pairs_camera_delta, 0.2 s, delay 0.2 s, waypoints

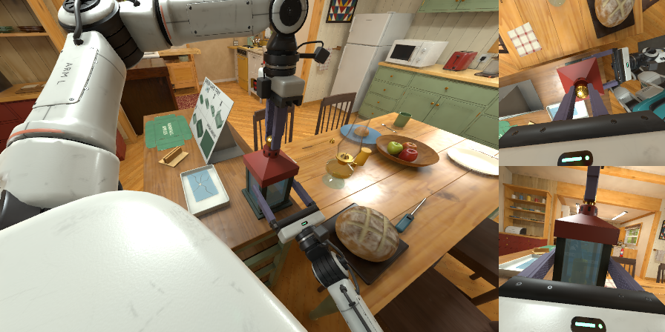R 75 54 528, -43 -71 55, 90 -29 33, 112. L 63 -69 454, 1 75 66, 32 63 -71, 30. Base. Head 45 41. Camera 499, 0 -75 -66

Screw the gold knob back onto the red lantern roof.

R: position x=+0 y=+0 z=+0 rotation rx=-0.5 ry=+0.0 rz=-0.3 grip=-7 | L: position x=-3 y=+1 z=+0 rotation rx=+0.0 ry=+23.9 rz=+21.2 grip=-30 | base forward=+0 left=+0 turn_left=+0.0 | head pan=-0.9 tilt=-0.3
